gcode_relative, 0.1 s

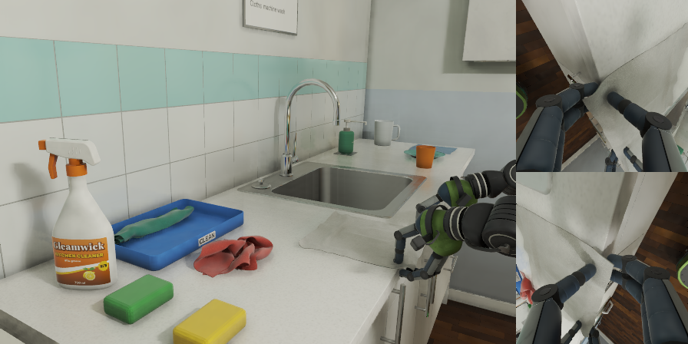R 506 -95 6, 52 22 -83, -76 -33 -56, 14, tips 0 -16 145, 12 15 146, -12 15 146. L 503 112 5, 53 -22 -82, 75 -32 57, 10, tips 0 15 144, 12 -12 146, -12 -12 146. Base. Camera 339 912 381, 53 -82 -24, -84 -55 1

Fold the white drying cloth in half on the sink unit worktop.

T1 G91 G1 X1.0 Y0.6 Z3.2 A-1.5 B3.2 C0.1 S11.2
T1 M100 (thumb) 0.0 2.9 -1.2
T1 M100 (index) 0.0 -2.6 -0.8
T1 M100 (middle) 0.0 -2.6 -0.8
T2 G91 G1 X-0.3 Y-0.3 Z2.8 A1.0 B2.3 C0.0 S0.0
T2 M100 (thumb) 0.0 -2.9 -1.3
T2 M100 (index) 0.0 2.2 -0.8
T2 M100 (middle) 0.0 1.8 -0.9
